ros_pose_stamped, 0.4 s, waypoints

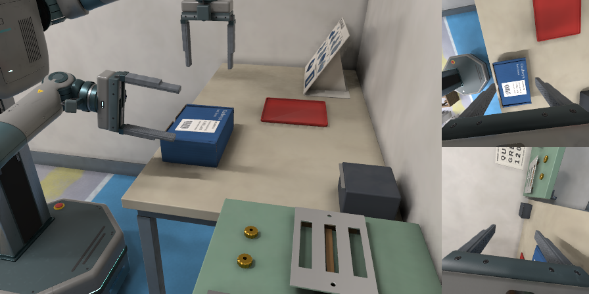R 658 -208 976, 98 8 -17, -17 -1 -99, 110. L 679 61 1014, 1 0 -100, 100 -3 1, 110. Base. Camera 923 -908 1313, -19 85 -50, 98 21 -1
right_pose: {position: {x: 0.6577, y: -0.2085, z: 0.9757}, orientation: {x: -0.563, y: 0.518, z: -0.436, w: 0.474}}
right_gripper: {position: 0.1098}
left_pose: {position: {x: 0.6785, y: 0.0610, z: 1.0142}, orientation: {x: 0.716, y: 0.698, z: 0.004, w: 0.002}}
left_gripper: {position: 0.1099}
base: {forward: 0.0000, left: 0.0000, turn_left: 0.000}

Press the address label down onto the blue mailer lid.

right_pose: {position: {x: 0.6639, y: -0.2171, z: 0.9769}, orientation: {x: -0.563, y: 0.518, z: -0.436, w: 0.474}}
left_pose: {position: {x: 0.6801, y: 0.0632, z: 1.0148}, orientation: {x: 0.716, y: 0.698, z: 0.005, w: 0.002}}
